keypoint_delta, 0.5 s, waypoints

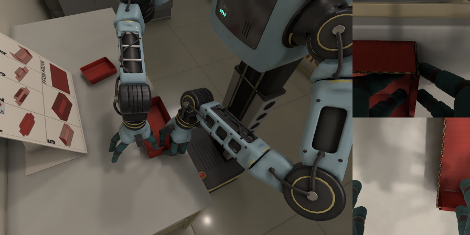R -116 561 259, -14 99 -9, 90 17 39, 112, tips 18 -66 131, 19 66 131, -19 66 132, -19 -66 131. L -10 606 282, -34 92 -18, 42 -2 -91, 10, tips 19 14 129, 19 -12 128, -19 -13 130, -19 13 129. Base. Camera 633, 2 83 56, 100 -3 0

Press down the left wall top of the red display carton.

R507513500489491501485505502t500500500i500501500m500502499r500500500 L500499498504500492496501509t500504502i500495503m500496501r500505502 B500500500
